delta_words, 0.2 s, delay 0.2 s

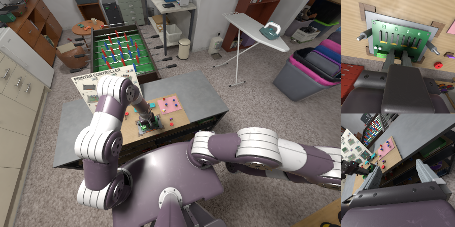R 221 660 247, -32 43 84, 89 43 12, 94. L -152 751 345, 0 100 0, 94 0 34, 22. Base. Camera 805, 0 86 51, 100 0 0

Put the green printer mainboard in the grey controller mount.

R right 0 L right 1 down 3 tipaway 0 close 22 B500500500
